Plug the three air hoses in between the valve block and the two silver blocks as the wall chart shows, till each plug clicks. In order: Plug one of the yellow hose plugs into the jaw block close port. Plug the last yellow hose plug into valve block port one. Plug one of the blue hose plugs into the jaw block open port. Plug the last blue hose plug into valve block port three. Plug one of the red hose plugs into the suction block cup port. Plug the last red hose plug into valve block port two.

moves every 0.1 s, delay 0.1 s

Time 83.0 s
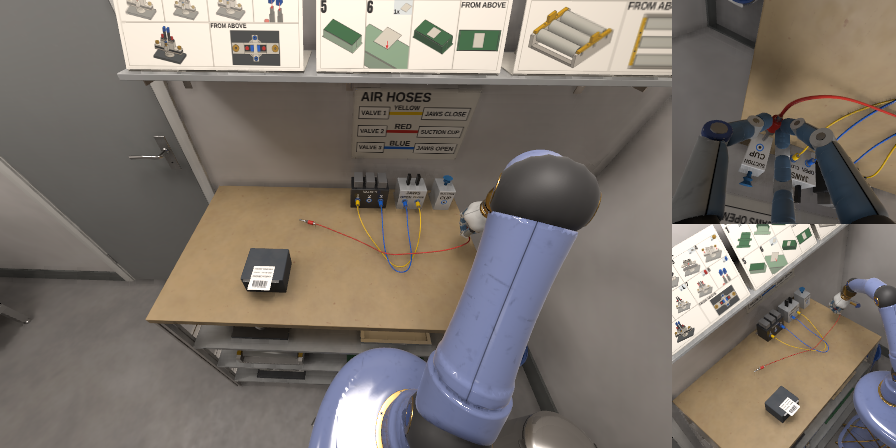C547 R606653385505593537401501510007t500477646i505501647m494501647e560552307

hold
hold
R500501504
R500504510
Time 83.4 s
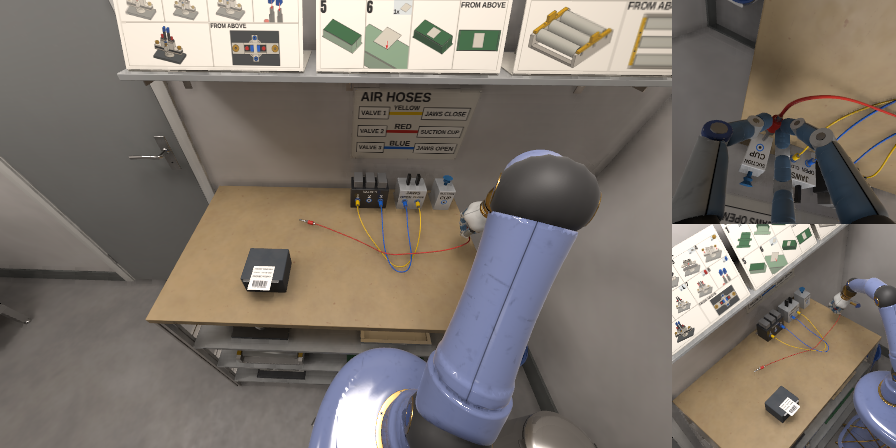C547 R606653385505593537401501510007t500477646i505501647m494501647e560552307

R500508519
R499512527
R499515536
R499518540501499500500t500511496i481491488m518492489
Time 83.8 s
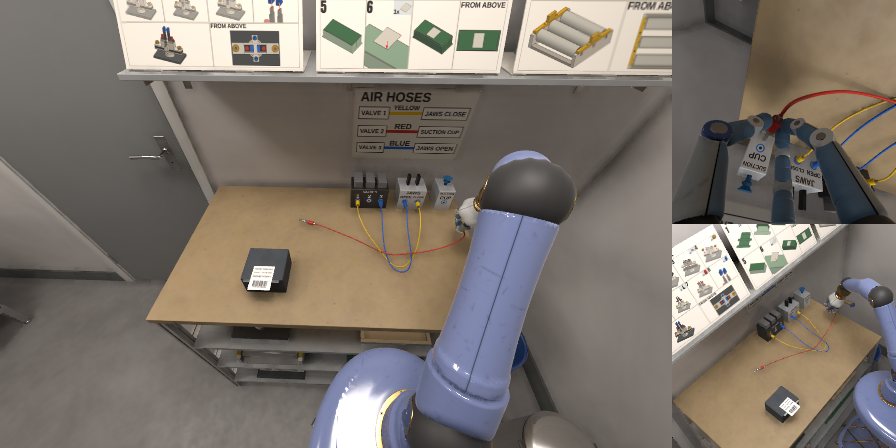C547 R605658395505593536401501510007t500477646i505501647m494501647e561557313

R500518538t500513495i480490486m520491487
R501515532t500514494i478489484m521490485
R501511525
R501508518
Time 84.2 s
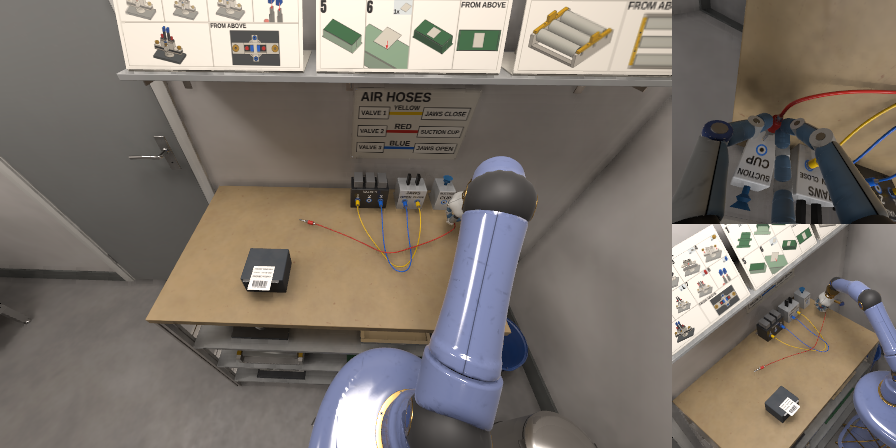C547 R605665410504593536400501509007t500477646i504501648m494501647e563569324

R500504511
R499501505t500509497i483492489m516493490
R500500502
hold
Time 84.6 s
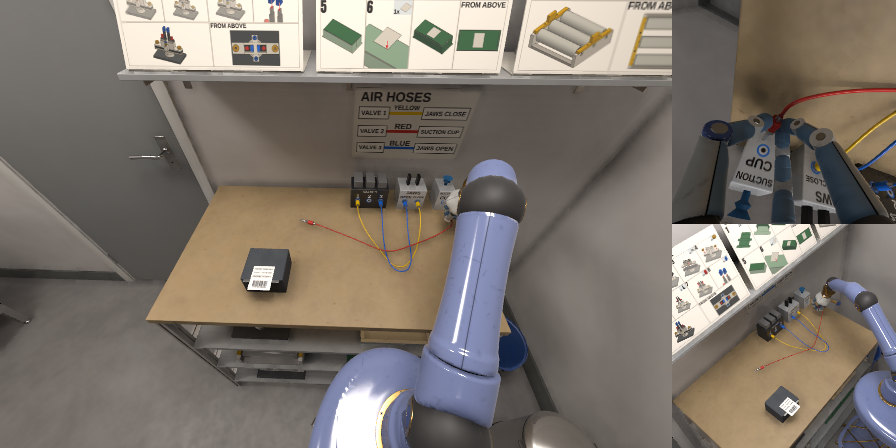C547 R605666414504593537400501509007t500477646i505501648m494501647e564574328

R500500500
Rt500510496
hold
R499498503500499500500
R498496506500498500500
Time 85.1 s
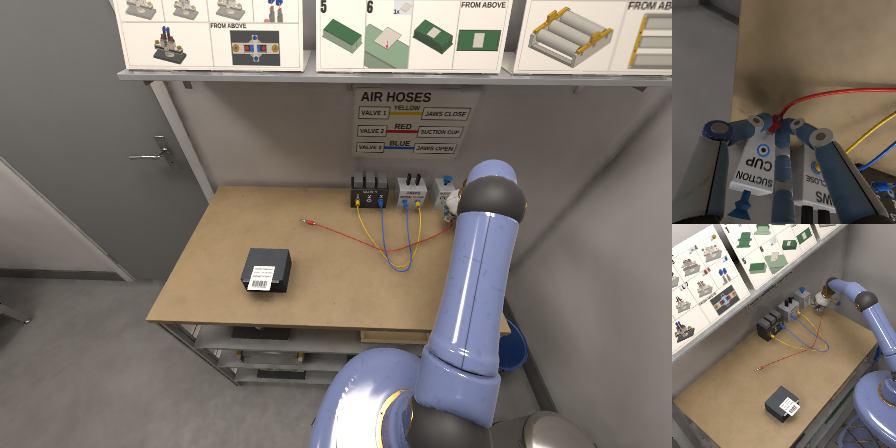C547 R605666414504593537400501509007t500477646i505501648m494501647e564574328

R497496508500498500500
R497496509501498500500
R497497508501498500500
R499499508
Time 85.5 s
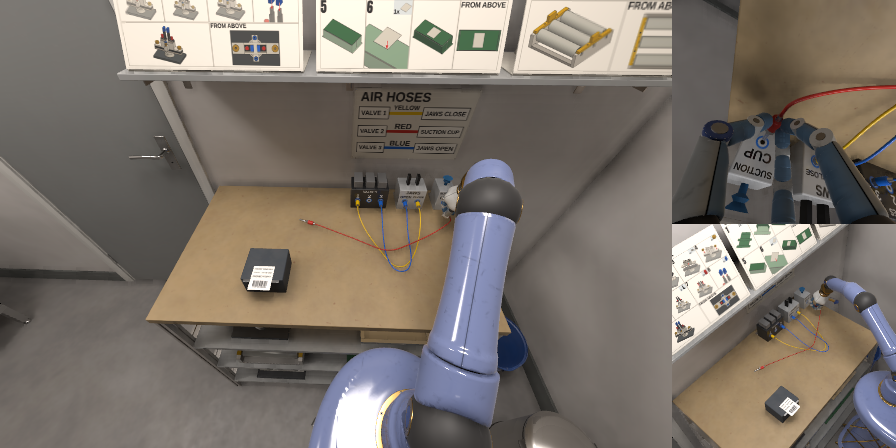C547 R604665418503593538400501506007t500477646i505501648m494501647e564576329

R500500507
R500500507
R500500506
R500501506
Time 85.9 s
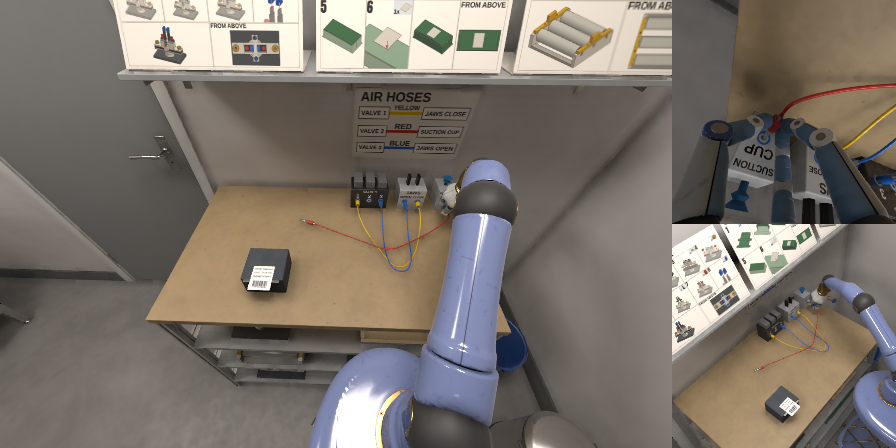C547 R604665421503593538400501506007t500477646i505501648m494501647e564579331

R500501507
R500500507
R500499507
R500500506t500511495i481491487m518492488
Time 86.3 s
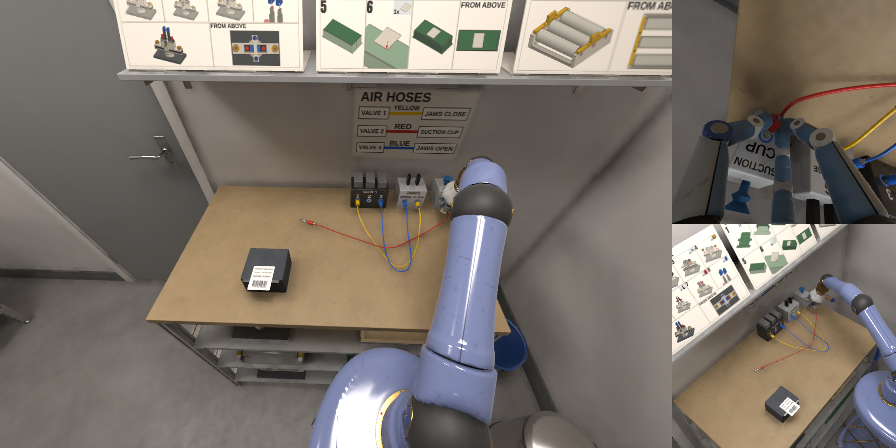C547 R604665424503593538400501506007t500477646i505501648m494501647e565582332

R500500504t500513495i479490486m519491487
Rt500514494i478489484m521490485
hold
hold
Rt500492500i503504501m499503500
